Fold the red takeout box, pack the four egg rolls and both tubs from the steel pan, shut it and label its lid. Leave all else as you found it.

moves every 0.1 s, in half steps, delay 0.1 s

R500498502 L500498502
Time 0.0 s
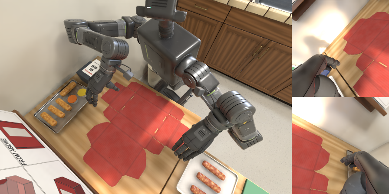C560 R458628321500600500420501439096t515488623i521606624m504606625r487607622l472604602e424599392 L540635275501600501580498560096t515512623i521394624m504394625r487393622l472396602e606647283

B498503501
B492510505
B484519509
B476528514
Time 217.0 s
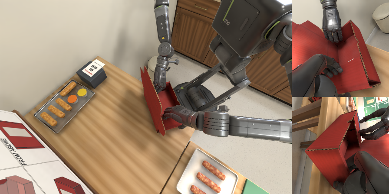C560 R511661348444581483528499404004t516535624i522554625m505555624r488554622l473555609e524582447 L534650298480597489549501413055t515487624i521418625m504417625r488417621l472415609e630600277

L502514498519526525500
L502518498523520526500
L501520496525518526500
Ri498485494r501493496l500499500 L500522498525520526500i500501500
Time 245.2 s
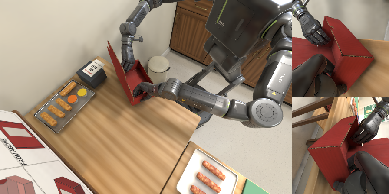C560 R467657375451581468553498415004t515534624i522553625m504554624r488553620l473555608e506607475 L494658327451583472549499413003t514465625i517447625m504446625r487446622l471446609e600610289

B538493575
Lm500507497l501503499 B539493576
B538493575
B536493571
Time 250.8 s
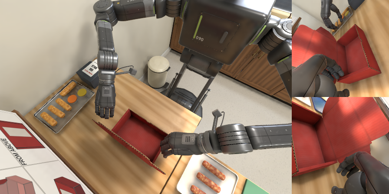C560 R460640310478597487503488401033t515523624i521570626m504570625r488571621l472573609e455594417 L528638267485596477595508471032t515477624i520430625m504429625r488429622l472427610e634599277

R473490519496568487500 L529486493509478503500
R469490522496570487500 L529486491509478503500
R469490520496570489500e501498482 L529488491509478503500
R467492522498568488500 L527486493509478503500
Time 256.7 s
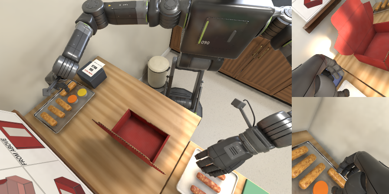C560 R399639339490599503407490534033t515523624i521570626m504570625r488571621l472573609e447587405 L551627261486599494590515540032t515477624i521430625m504429625r488429622l472427610e653597299

R486496559500508500500 L462498513500510500500 B500500521
R486496557500510500500 L463496510500508502500 B500500521
R487496555500510500500 L465496510498508502500 B500500520
R490498550500508500500 L468498512498508500500 B500500519
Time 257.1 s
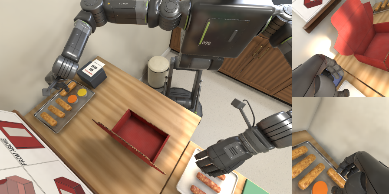C560 R399639339491600503407490535033t515523624i521570626m504570625r488571621l472573609e447585405 L551627261486599494590516540032t515477624i521430625m504429625r488429622l472427610e652597301

R490498548500506500500 L469500511500508500500e471492495 B500500518
R490496546500506500500 L471498509500506500500 B500500517
R491496542500506500500 L473496509500506500500 B500500515
R492498538500506500500 L475498508500506500500 B500500514
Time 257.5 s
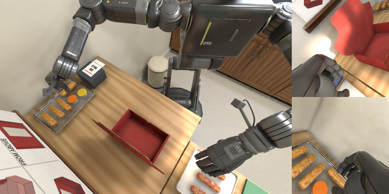C560 R399639339491600503407490534033t515523624i521570626m504570625r488571621l472573609e447581405 L551627261486599494590516540032t515477624i521430625m504429625r488429622l472427610e651596304

R492496534500506500500e504496524 L479498508 B500500512
R493496532e504496524 L483498505500504500500 B500500511
R495496527500504500500e503496520 L483498507500504500500 B500500510
R496496523500504500500 L487496504498504502500 B500500509
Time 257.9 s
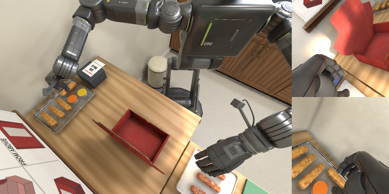C560 R399639339491600503407490534033t515523624i521570626m504570625r488571621l472573609e447580405 L551627261486599494590515540032t515477624i521430625m504429625r488429622l472427610e650596306

R497498519500504500500 L489500504 B500500507
R498498514 L492498503500502500500 B500500505
R500498510 L494498503 B500500503
R501496506 L498498502500502500500 B500500502
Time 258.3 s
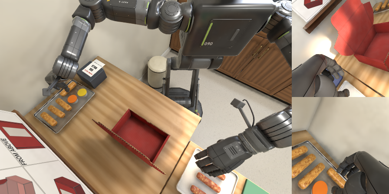C560 R399639339491600503407490534033t515523624i521570626m504570625r488571621l472573609e447579404 L551627261486599493590516540032t515477624i521430625m504429625r488429622l472427610e650596307

R501496504
hold
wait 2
Rt500499500i500503500m500501500
Rt500490502i501513502m500508502r500493497l501498499
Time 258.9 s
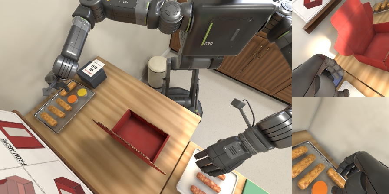C560 R399639339491600503407490534033t515523624i521570626m504570625r488571621l472573609e448579404 L551627261486599493590516540032t515477624i521430625m504429625r488429622l472427610e650596307

Rt500477501i502522501m501520502r501475481l504482493
Rt501473500i502529499m502528501r502469460l506470478
Rt501475497i502521498m502527498r502479453l506471461
Ri501513498r501494468l502485463
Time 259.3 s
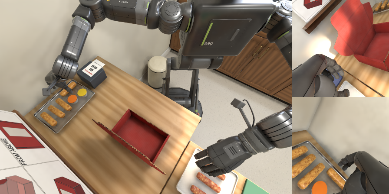C560 R399639339491600503407490534082t515499626i523597627m506594627r489541592l477548595e448579404 L551627261486599493590516540032t515477624i521430625m504429625r488429622l472427610e650596307

Rt500492498i501505498m500508498r500500487l501496475
Rl500500489
Rm500501500r500500498l501500495
Rr500500498
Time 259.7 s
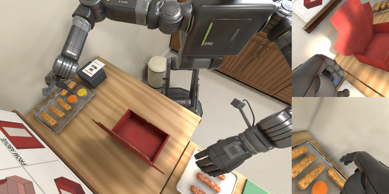C560 R399639339491600503407490534096t515487623i524606624m506606625r490540569l479539561e448579404 L551627261486599493590516540032t515477624i521430625m504429625r488429622l472427610e650596307

Rt500501500i500497501m500498500r500501496l501500498
R506516497t500507501i500489501m500492500l500500499
R508542490t500512501i500484501m500488500
R510558488t500514501i500487500m500487500
R510562488t500510501i500495500m500488500
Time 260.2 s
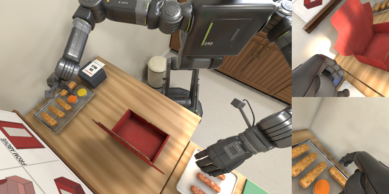C560 R399643338491600503407490534089t515493624i524595625m506599625r490540566l479539560e447579403 L551627261486599493590516540032t515477624i521430625m504429625r488429622l472427610e650596307

R508556490i500496500m500495500
R505546495m500495500
R504528499t500502498i500497500
Rt500500499i500496500m500496500
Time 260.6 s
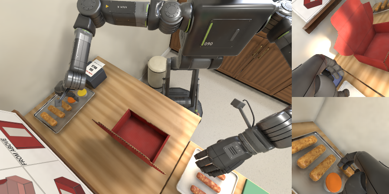C560 R401656336491600503407490534069t515504625i524588625m506589625r490540566l479539560e447582398 L551627261486599493590516540032t515477624i521430625m504429625r488429622l472427610e650596307

Rt500499499i500499500m500499500
R502496502t500502500
hold
hold
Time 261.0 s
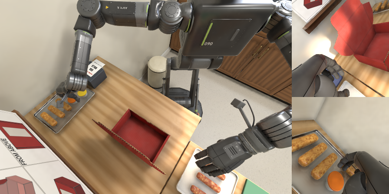C560 R401657336491600503406490534066t515505624i524586625m506586625r490540566l479539560e446582397 L551627261486599493590516540032t515477624i521430625m504429625r488429622l472427610e650596307

hold
R502496502
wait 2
R502508502
R502518502
R502524502
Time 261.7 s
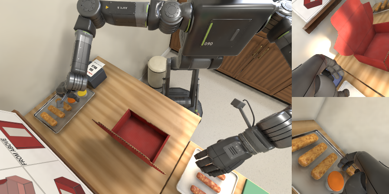C560 R401659336491600503407490534064t515507624i524586625m506586625r490540566l479539560e446582397 L551627261486599493590516540032t515477624i521430625m504429625r488429622l472427610e650596307

R502522502
R502512502
R502502502
hold
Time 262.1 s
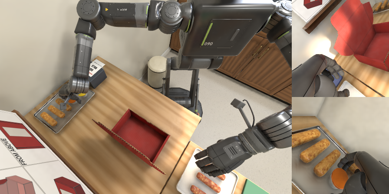C560 R401663336491600503407490534064t515507624i524586625m506586625r490540566l479539560e446583395 L551627261486599493590516540032t515477624i521430625m504429625r488429622l472427610e650596307

hold
Rt500505500i500494500m500495500
hold
Rt500505500m500495500
Rt500504500i500495500m500495500
Rt500504500i500495500m500495500
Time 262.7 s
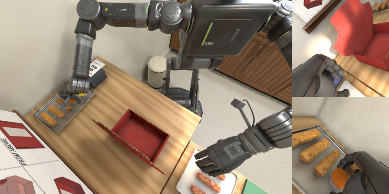C560 R401663336491600503407490534055t515511624i524580625m506581625r490540566l479539560e446583395 L551627261486599493590516540032t515477624i521430625m504429625r488429622l472427610e650596307

Rt500504500i500495500m500495500
Rt500504500i500495500m500495500
Rt500504500i500495500m500495500
Rt499504500i500496500m500495500
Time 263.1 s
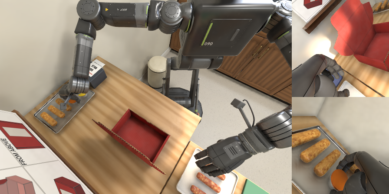C560 R401663336491600503407490534044t516516624i524574625m506575625r490540566l479539560e446583395 L551627261486599493590516540032t515477624i521430625m504429625r488429622l472427610e650596307

Rt500501500i499500500m501500500
Rt500506499i499499500m500499499r500500499l500500499
Rt501512498i499496499m500496498r500500497l501500497
Rt501515498i500493499m500493498
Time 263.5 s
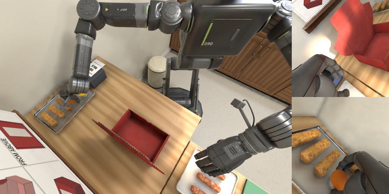C560 R401663336491600503407490534042t515517624i523573625m506574625r490540566l479539560e446583395 L551627261486599493590516540032t515477624i521430625m504429625r488429622l472427610e650596307

Rt501513498r500500497l501501497
Rt501513498i499492499m500492499r500500497l501501497
hold
Rt501514498r500500497l500500498
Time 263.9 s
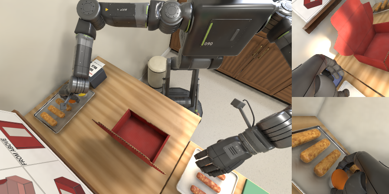C560 R401663336491600503407490534038t516519624i524572625m507573625r490540562l479540556e446583395 L551627261486599493590516540032t515477624i521430625m504429625r488429622l472427610e650596307

Rr500501497l500500498
hold
Rr500501497l500501498
hold
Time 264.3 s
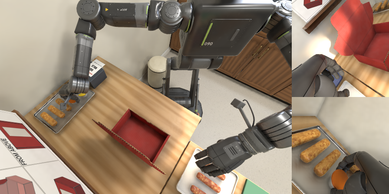C560 R401663336491600503407490534038t516519624i523571625m506572625r490541559l479540553e446583395 L551627261486599493590516540032t515477624i521430625m504429625r488429622l472427610e650596307

R502486502
R502464502r500501499l500501499
R502436502
R502414500
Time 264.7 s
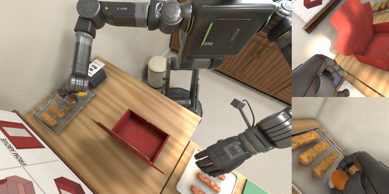C560 R401656336491600503406490534038t516519624i523571625m506572625r490542557l478541551e447581398 L551627261486599494590516540032t515477624i521430625m504429625r488429622l472427610e650596307

R516404497502498500500i500493499r499501499
R537400492502490500500
R568422484500480500500
R601456474500472498500e503498518
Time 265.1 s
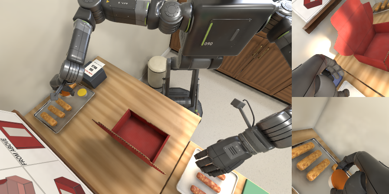C560 R406639335491600503405490530038t516519624i524571626m506572625r490543556l478542551e447579402 L551627261486599494590516540032t515477624i521430625m504429625r488429622l472427610e650596307

R620482467499466496500e501504506
R622492465499464496500e499506496
R617496461499466496500
R616498454501464496500
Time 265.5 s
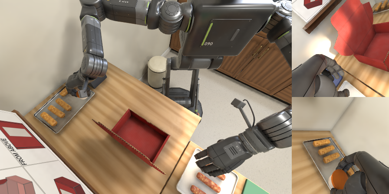C560 R433635327492600500400492503038t516519624i524571626m506572625r489543556l478542551e447579403 L551627261486599493590516540032t515477624i521430625m504429625r488429622l472427610e650596307

R611498450501464496500
R607502449501466496500
R601504448501466496500
R594506443502466498500
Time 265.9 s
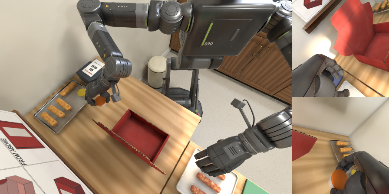C560 R452635317494600499402494481038t516519624i524571626m506572625r489543556l478542551e446582395 L551627261486599493590516540032t515477624i521430625m504429625r488429622l472427610e650596307

R589506440502468498500
R585506441501468496500
R587506442501468496500
R588504444500466498500e516522428
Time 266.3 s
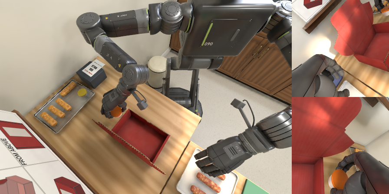C560 R471637304496600500409497458038t516519624i524571626m506572625r489543556l478542551e447588380 L551627261486599493590516540032t515477624i521430625m504429625r488429622l472427610e650596307

R587504442500466498500e520520428
R587504440500468498500e522516427
R587506440501468496500e530522426
R587502440501468496500e532520429
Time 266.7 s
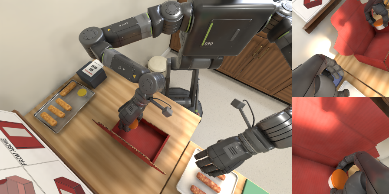C560 R489639292498600500422498437038t516519624i524571626m506572625r489543556l478542551e451593364 L551627261486599494590516540032t515477624i521430625m504429625r488429622l472427610e650596307

R585504443500468498500e535518433
R588504444500466498500e539516434
R568502458500474498500e530510452
R533498480
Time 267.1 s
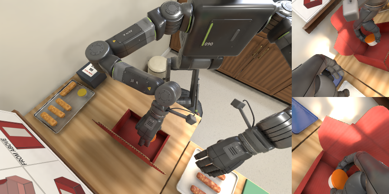C560 R507640279500600501439501420038t516519624i524571626m506572625r489543556l478542551e459597348 L551627261486599494590516540032t515477624i521430625m504429625r488429622l472427610e650596307

hold
R501496504
hold
hold
